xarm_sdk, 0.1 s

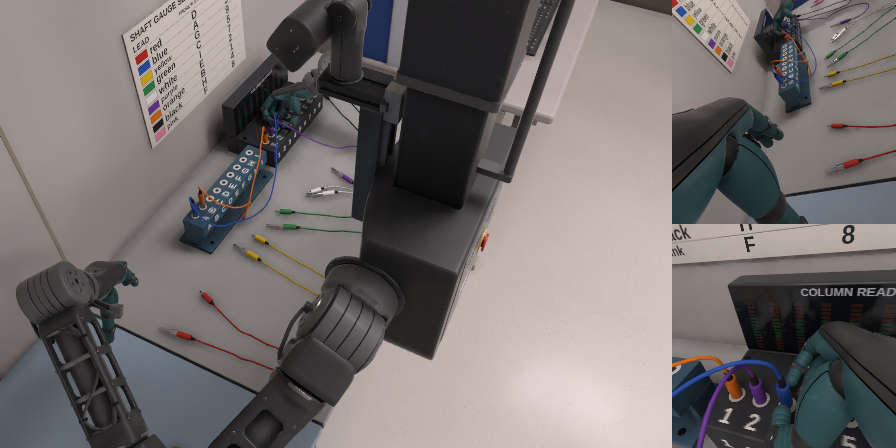R 537 -426 69, -1 64 -76, 100 2 0, 12, tips 17 28 106, 17 66 108, 7 43 74, -10 41 67. L 444 287 226, 0 0 -100, -34 94 0, 96, tips 15 12 123, 21 -106 124, 4 -106 125, -13 -107 122. Base. Camera -126 666 1148, 26 -60 -76, -90 -43 3
right.set_servo_cartesian([536.6, -425.7, 69.3, -179.8, -40.1, 90.7])
right.set_gripper_position(105)
right.move_thumb(17.2, 27.8, 106.1)
right.move_index(17.4, 66.0, 107.6)
right.move_middle(6.6, 43.3, 73.6)
right.move_ring(-9.8, 40.5, 66.7)
left.set_servo_cartesian([444.3, 286.8, 225.6, 179.9, 0.0, -159.8])
left.set_gripper_position(850)
left.move_thumb(15.0, 12.0, 123.1)
left.move_index(21.1, -105.7, 124.2)
left.move_middle(4.0, -106.2, 125.3)
left.move_ring(-12.5, -106.9, 121.5)
base.move(0.0, 0.0, 0.0)

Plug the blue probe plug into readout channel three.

right.set_servo_cartesian([537.9, -424.6, 72.0, -179.2, -38.5, 90.4])
right.set_gripper_position(40)
right.move_thumb(17.2, 32.8, 106.1)
right.move_index(17.4, 61.0, 107.6)
right.move_middle(6.6, 44.2, 73.1)
right.move_ring(-9.8, 40.5, 66.6)
left.set_servo_cartesian([444.2, 286.8, 225.5, 179.9, 0.0, -159.8])
